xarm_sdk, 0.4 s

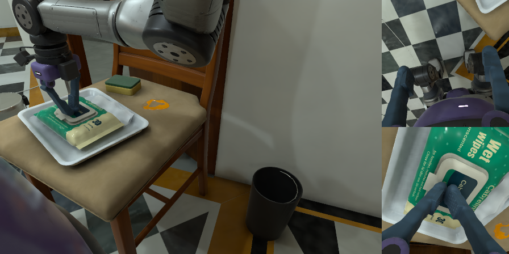R 552 -191 496, 0 0 -100, 57 -82 0, 0. L 375 -34 683, 0 0 -100, 0 -100 0, 100. Camera -28 -212 810, 72 -38 -58, -45 -89 2
right.set_servo_cartesian([551.6, -191.5, 496.4, 180.0, 0.1, 34.9])
right.set_gripper_position(0)
left.set_servo_cartesian([374.9, -34.3, 683.2, 180.0, -0.1, 0.0])
left.set_gripper_position(850)

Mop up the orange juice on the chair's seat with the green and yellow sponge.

right.set_servo_cartesian([551.3, -191.4, 504.0, 180.0, 0.1, 34.9])
right.set_gripper_position(4)
left.set_servo_cartesian([375.2, -34.3, 682.8, 180.0, 0.0, 0.0])
